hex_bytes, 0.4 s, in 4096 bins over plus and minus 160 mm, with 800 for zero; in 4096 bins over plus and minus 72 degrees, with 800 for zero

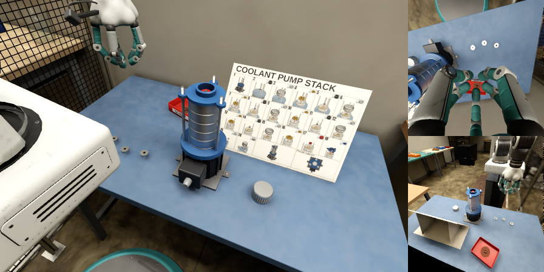R -197 247 550, 1 100 0, -3 0 100, 26, tips 0 -22 144, 19 -6 143, 12 16 143, -12 17 143, -19 -6 143. Base. Camera 584, 2 68 73, 100 -3 0

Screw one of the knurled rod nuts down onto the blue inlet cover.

BC09739AF800800800C518007D38158487E882782C8378227CF83D8227B07E8822800800800
